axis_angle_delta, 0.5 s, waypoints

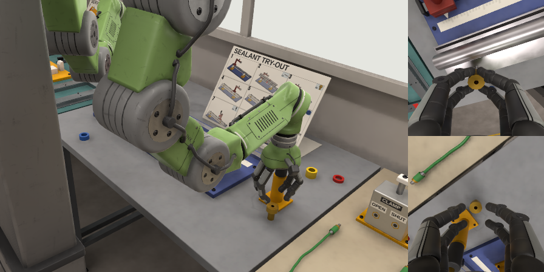R 434 -155 85, 0 -1 -100, -88 48 0, 35, tips 18 -26 146, 18 26 147, -18 26 147, -18 -25 147. L 386 552 159, 0 0 -100, -29 -96 0, 1, tips 19 8 145, 18 -9 145, -18 -10 145, -18 12 145. Base. Camera -244 -629 693, 58 65 -49, 76 -65 5

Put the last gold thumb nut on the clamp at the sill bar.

right position: 0.1 0.2 -2.6; gripper: 2.1; thumb: 0.0 0.4 -0.1; index: 0.0 -0.7 -0.2; middle: 0.0 -0.7 -0.2; ring: 0.0 0.6 -0.2
left position: 0.0 0.0 0.0; gripper: 0.0; thumb: 0.0 -0.6 -0.3; index: 0.0 1.0 -0.5; middle: 0.0 1.0 -0.5; ring: 0.0 -1.1 -0.5
base: 0.0 0.0 0.0
